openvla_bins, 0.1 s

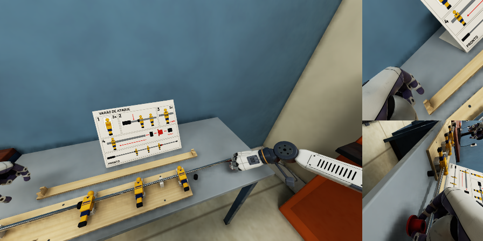R 268 221 603, -17 36 92, -95 17 -25, 8, tips 16 30 124, 15 63 125, 7 44 65, -10 40 58, -21 41 52. L -528 216 388, 0 82 57, 14 56 -81, 32, tips 15 -14 124, 15 -79 125, 6 -43 74, -10 -41 66, -21 -39 60. Base. Camera 573, 0 -82 -57

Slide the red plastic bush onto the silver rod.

128 121 121 128 128 128 0 128 128 128 128 129 128 128 129 128 128 128 128 128 128 128 128 128 128 128 128 128 85 128 128 128 128 128 128 128 128 128 128 128 128 128 128 128 128 128 128
